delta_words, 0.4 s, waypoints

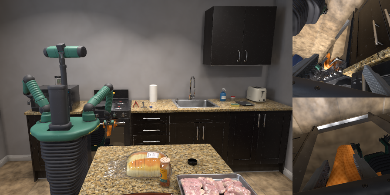R -427 842 2303, -2 91 42, -100 -1 -5, 60. L -1063 547 2192, 65 72 25, -36 0 93, 110. Base. Camera 1544, 0 20 98, 100 1 0

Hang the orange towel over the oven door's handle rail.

R right 3 up 7 near 32 tipnear 3 open 21 L right 0 B500500500
